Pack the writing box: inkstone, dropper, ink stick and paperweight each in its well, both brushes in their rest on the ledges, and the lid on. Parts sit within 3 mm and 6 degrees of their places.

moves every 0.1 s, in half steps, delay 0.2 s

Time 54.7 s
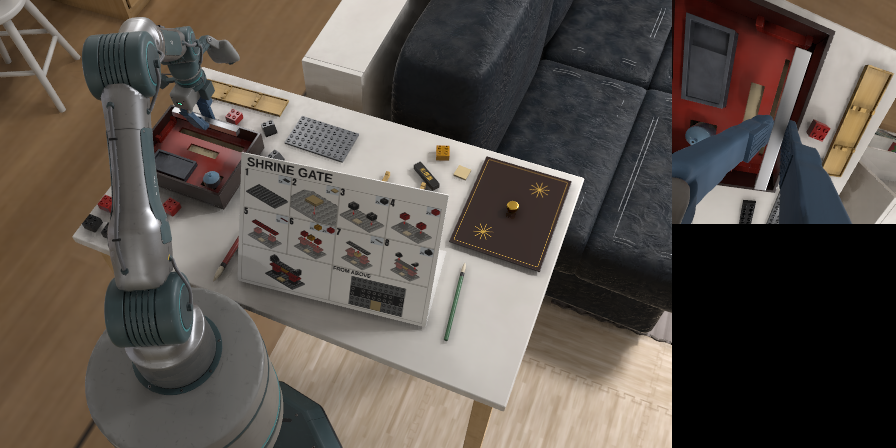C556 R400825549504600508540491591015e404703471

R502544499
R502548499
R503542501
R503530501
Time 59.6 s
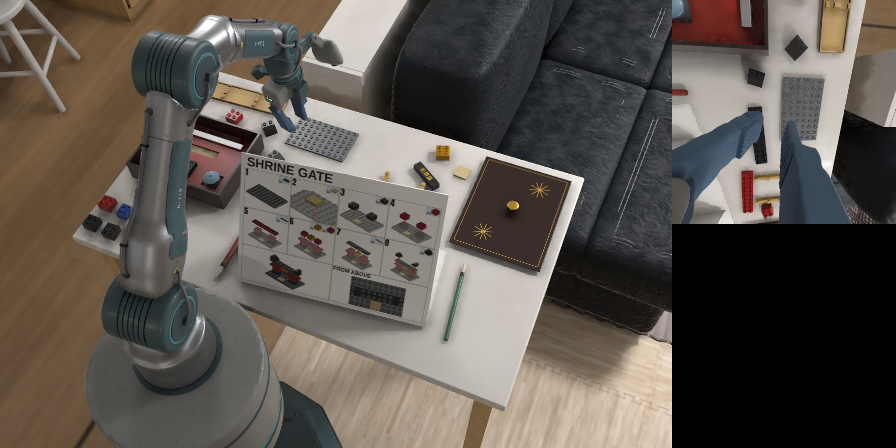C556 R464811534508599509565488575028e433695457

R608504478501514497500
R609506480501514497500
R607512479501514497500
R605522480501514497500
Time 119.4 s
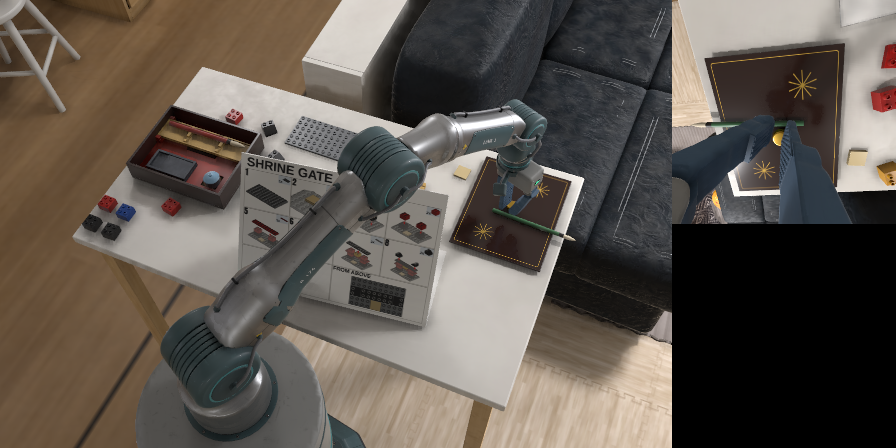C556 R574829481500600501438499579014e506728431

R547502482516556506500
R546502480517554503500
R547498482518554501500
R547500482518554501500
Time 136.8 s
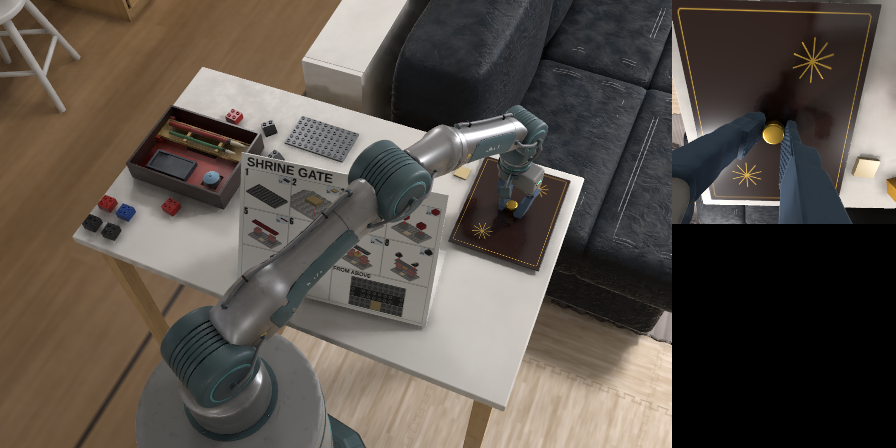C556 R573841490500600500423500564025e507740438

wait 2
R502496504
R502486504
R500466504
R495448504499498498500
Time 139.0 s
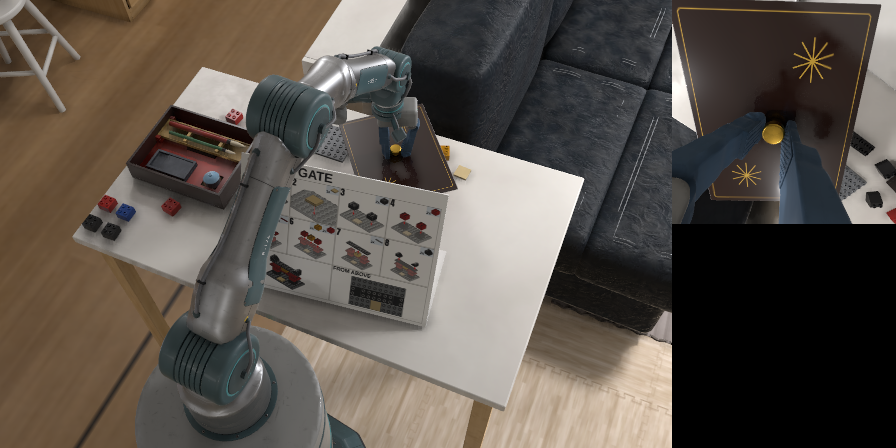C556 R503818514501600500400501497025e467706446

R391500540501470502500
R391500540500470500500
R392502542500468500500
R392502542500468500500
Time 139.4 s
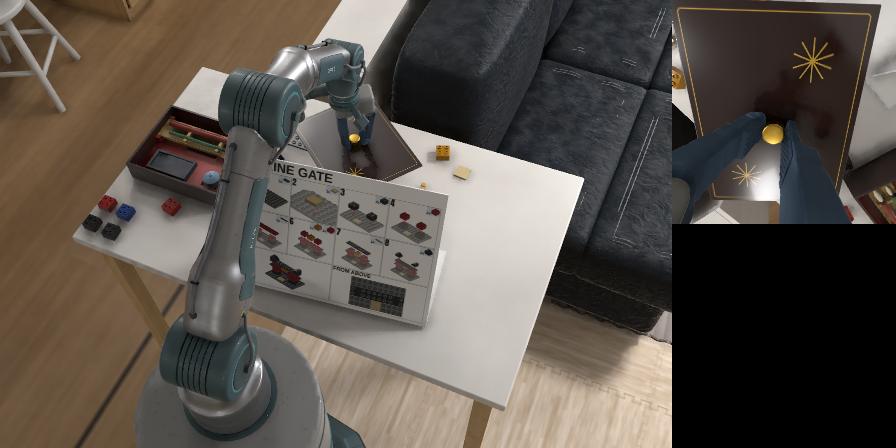C556 R481817522501600500403501475025e456705450

R391504540499470503500
R391506540501470502500
R392510542500470500500
R391514540500470500500
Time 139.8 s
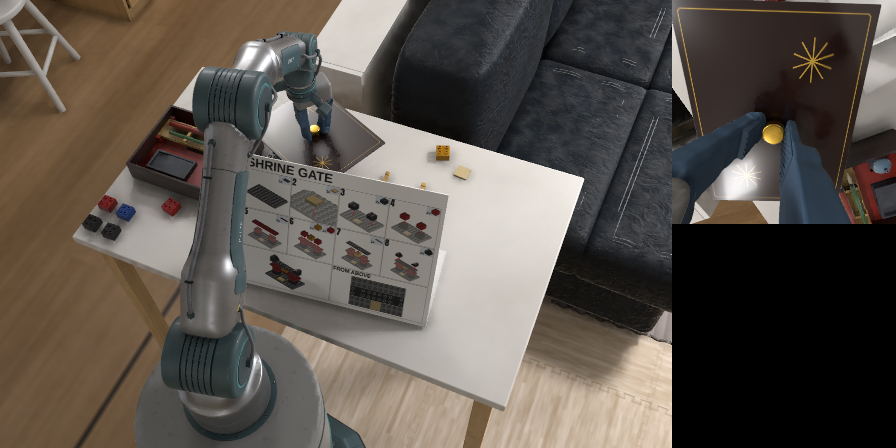C556 R458818530500600500412500453025e445707454

R392514542500468500500
R393514541501468502500
R397514539501470502500
R404514536501474502500
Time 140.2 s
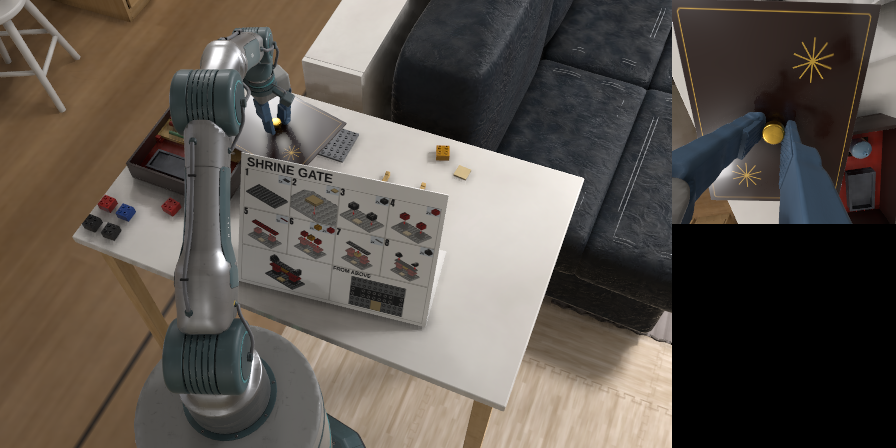C556 R435820537501600500425501434025e434713459

R426508531501480502500
R452506521500486500500
R478504514
hold
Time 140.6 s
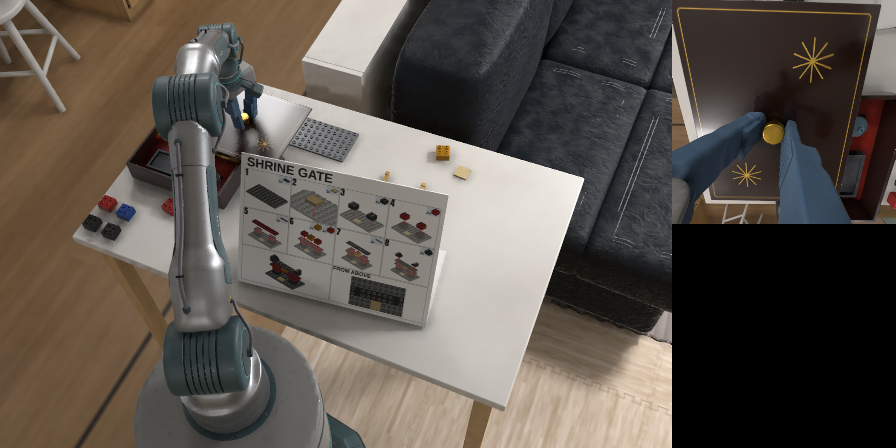C556 R419822543500600500436500423025e426718463

R502500505501500502500
hold
hold
R491502500
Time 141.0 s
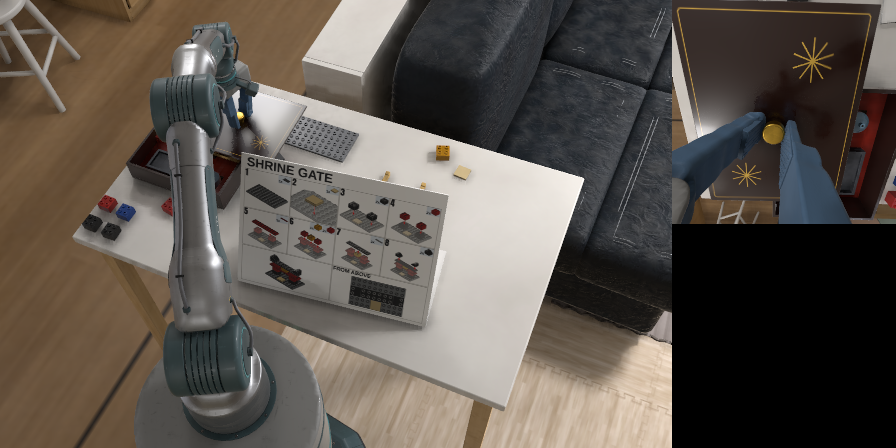C556 R419822543500600501437500423025e426718463

R481502496499500498500
R464502488501500497500
R452502480501500497500
R443502475500500496500
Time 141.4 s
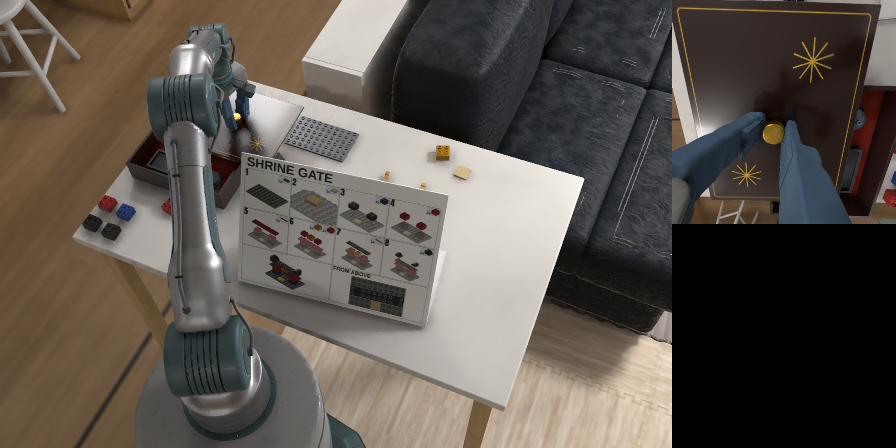C556 R415822541501600501436501423025e424717462

R441500476
R440502474501500497500
R440502474501500497500
R443502475
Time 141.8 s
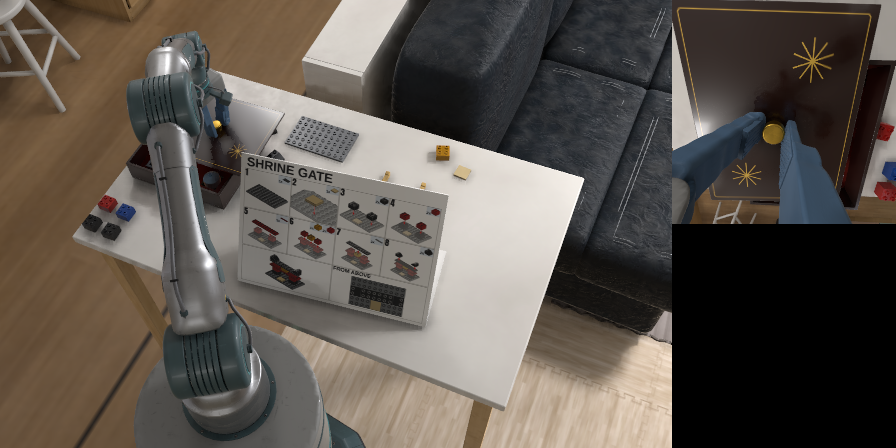C556 R404822536503600501436503423025e418714459

R451504478499500498500
R466506487499500498500
R480506494
R494508501
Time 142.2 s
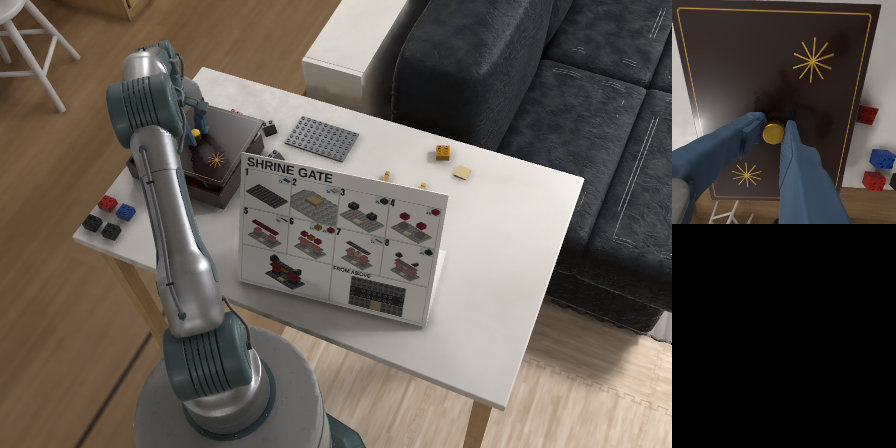C556 R392823530506600502437505423025e411712456

R499512503
R502512504
R500508504
R496504502
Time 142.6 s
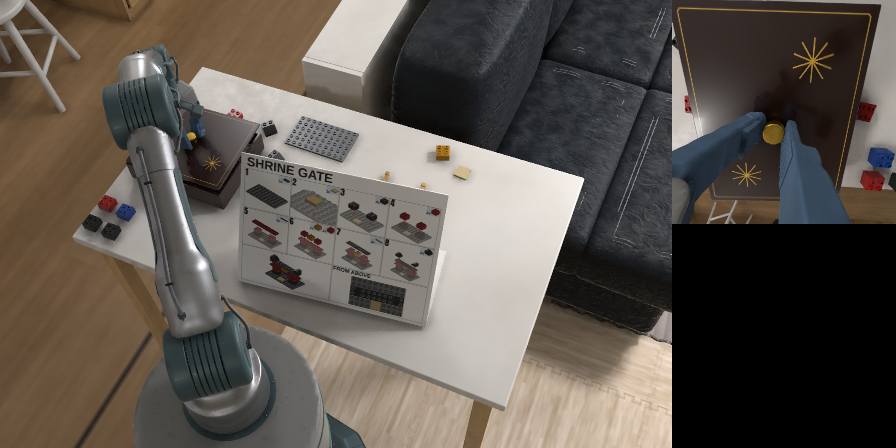C556 R391825530506600502436505423025e410713456

R492502501
R491502500
R492504501
R495508502499500503500
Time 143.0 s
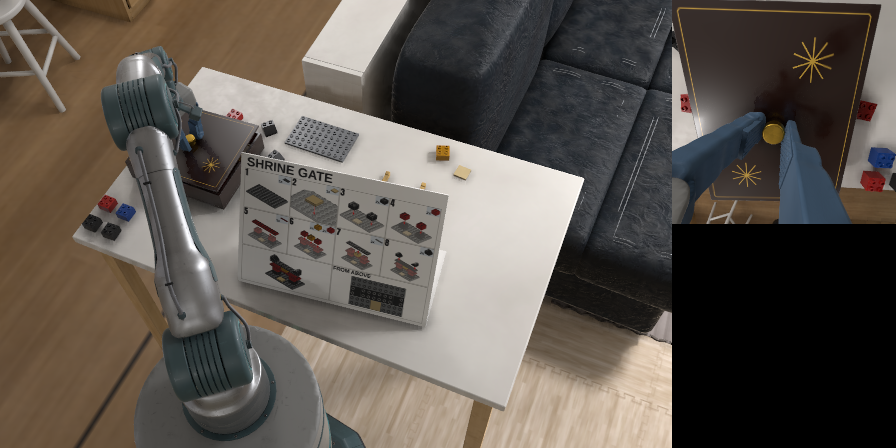C556 R390825529506600502437505423025e409713456

R495512502498500505500
R497512503497500508500
R497512503
R497510503498500505500
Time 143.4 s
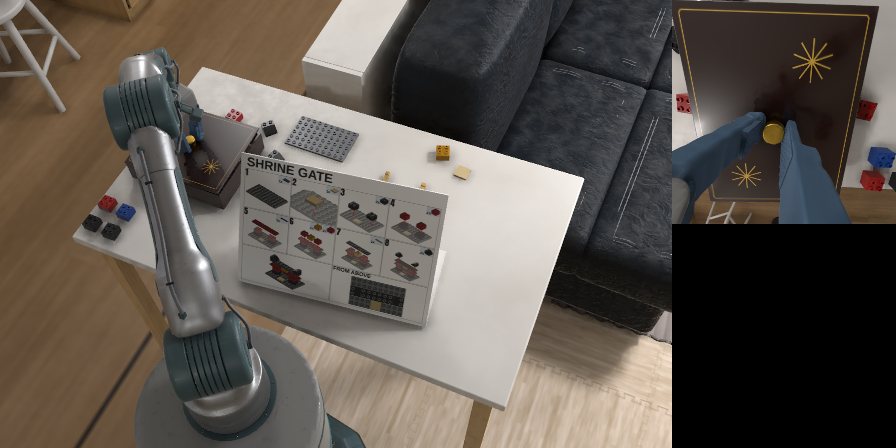C556 R390827529503600501436502423025e410713457

R497508503
R497508503499500503500
hold
hold
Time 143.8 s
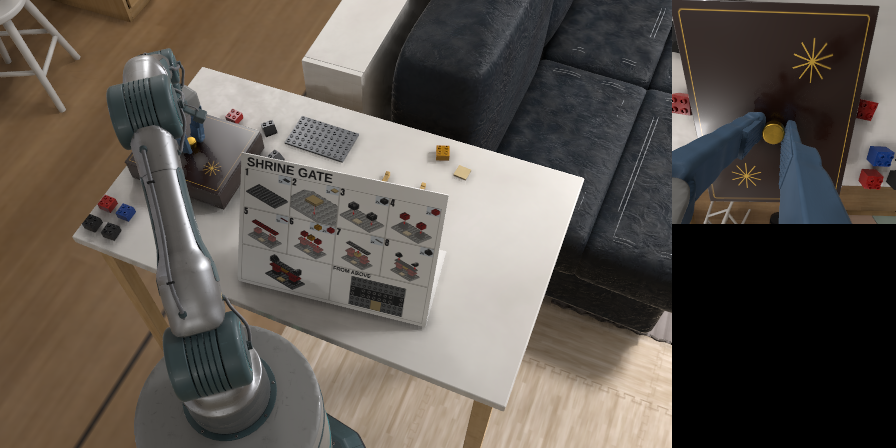C556 R390828529500600500436500423025e411714457

hold
R496506502500500500515
R496506502500500500509
R496504502
R499498503500500500514
R502486504
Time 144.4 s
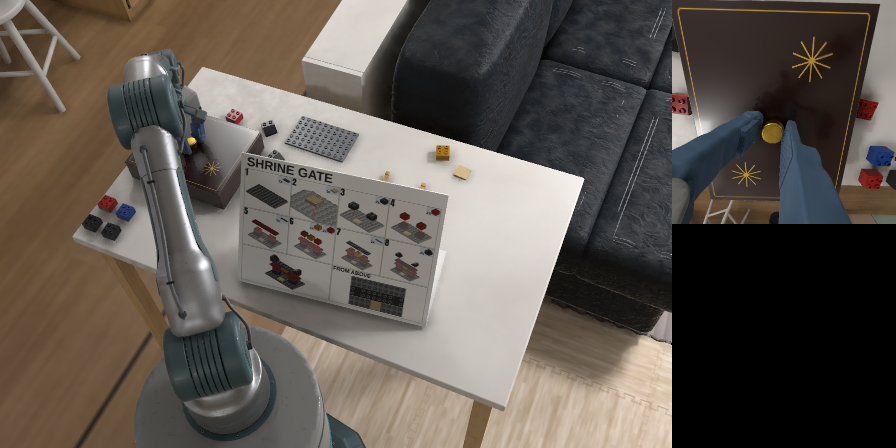C556 R389828529500600500436500423040e411714457

R503472501
R506450493
R508434479
R514424459
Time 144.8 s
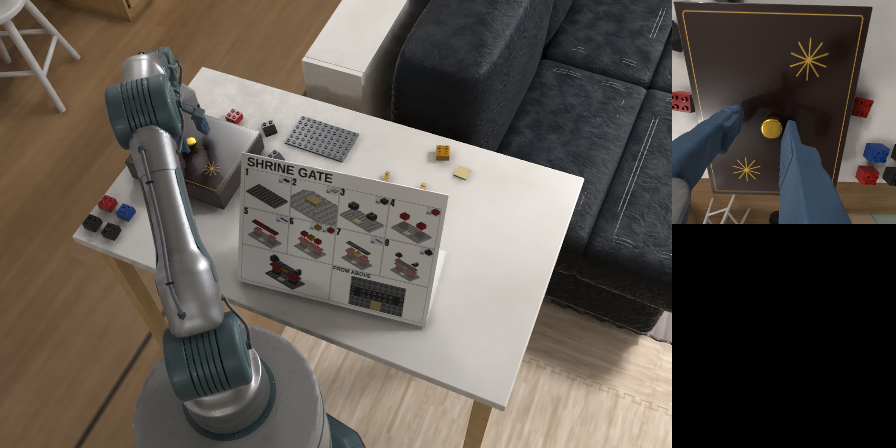C556 R389824529500600500436500423051e411710455

R519426439
R521428429
R521436429
R517452444
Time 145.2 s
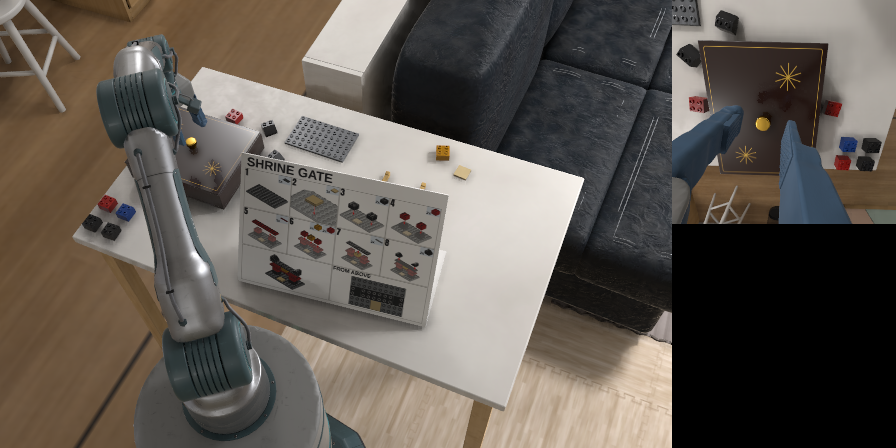C556 R392808518500600501436500423051e415696442

R512470464
R507488486
R504498498
hold
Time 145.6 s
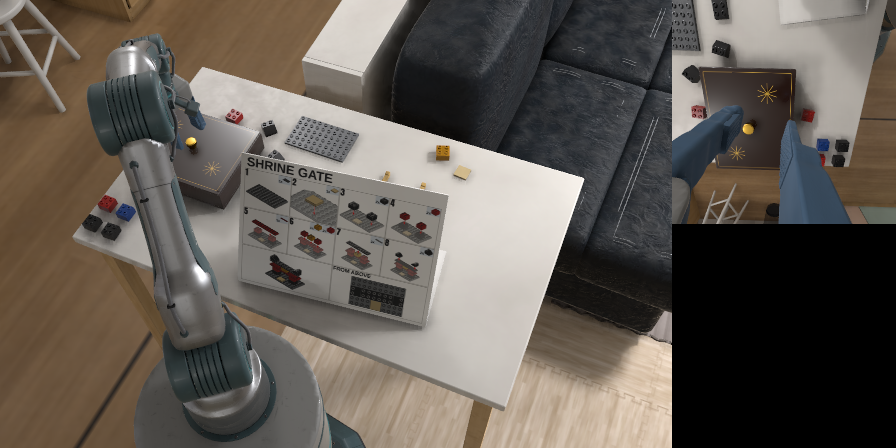C556 R395798507500600501436500423051e417688433

hold
hold
hold
hold
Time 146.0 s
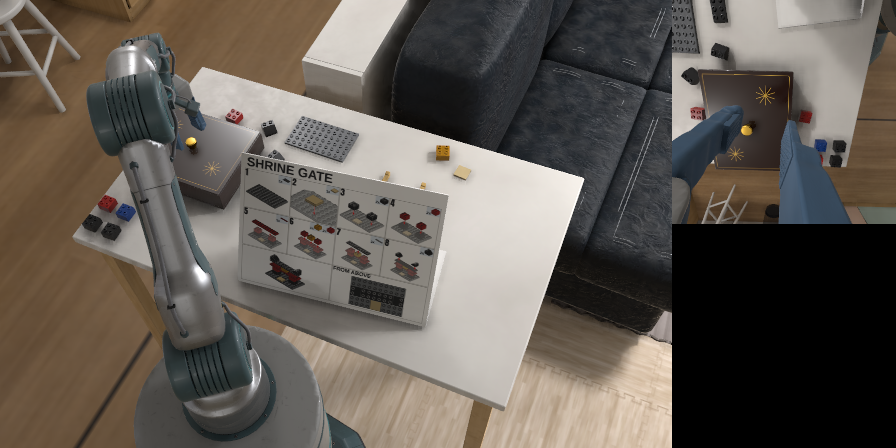C556 R395798507500600500436500423051e417688433

hold
hold
hold
hold
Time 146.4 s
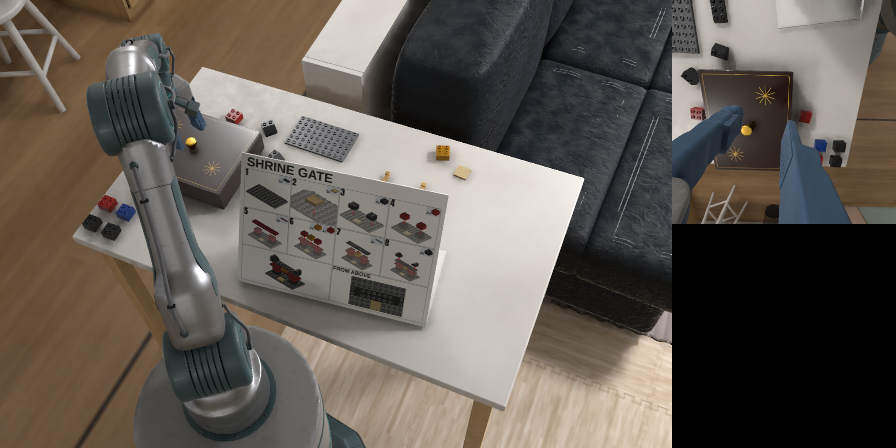C556 R395798507500600500436500423051e417688433

hold
hold
hold
hold
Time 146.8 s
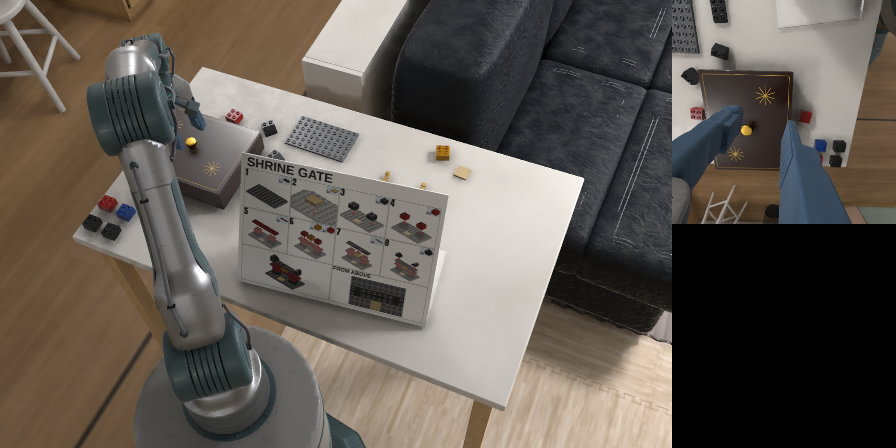C556 R395798507500600500436500423051e417688433

done
